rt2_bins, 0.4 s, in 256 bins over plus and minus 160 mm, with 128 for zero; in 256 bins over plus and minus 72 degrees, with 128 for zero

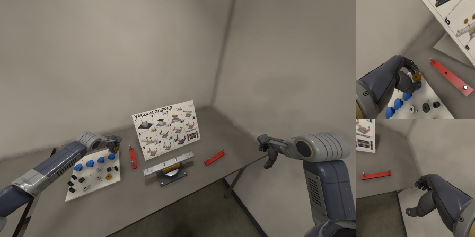R 392 -390 240, 0 0 -100, 92 -39 0, 72, tips 15 3 124, 21 91 125, 4 90 125, -13 91 121, -28 91 109. L 587 335 98, 1 0 -100, -100 -9 -1, 22, tips 15 -29 124, 23 -65 125, 6 -66 125, -10 -43 56, -22 -41 51. Base. Camera 120 -6 678, 79 -5 -61, -7 -100 0

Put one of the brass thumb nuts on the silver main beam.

0 128 128 128 128 128 128 64 128 128 128 128 128 128 128 128 128 128 128 128 128 128 128 111 61 141 128 128 128 237 128 128 128 128 128 128 128 128 128 128 128 128 128 128 128 128 128 128
